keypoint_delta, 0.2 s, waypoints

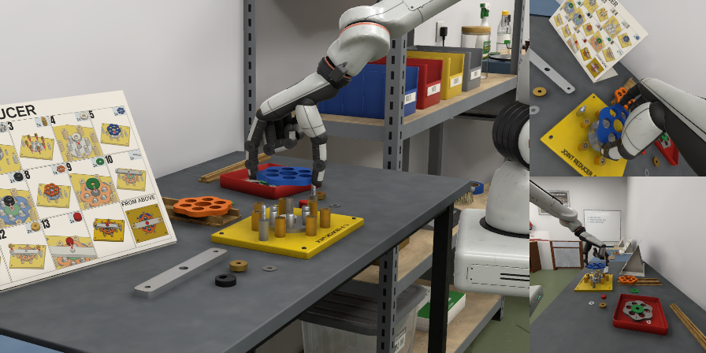R 39 380 1584, -1 100 1, -94 -1 33, 68, tips 22 7 177, 22 129 178, 9 64 89, -15 61 79, -31 59 72. Base. Camera 501, 0 24 97, 100 0 0

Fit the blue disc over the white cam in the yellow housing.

R500513499489498506518500496t502538496i502460497m500500500r500501500l501500500 B500500500
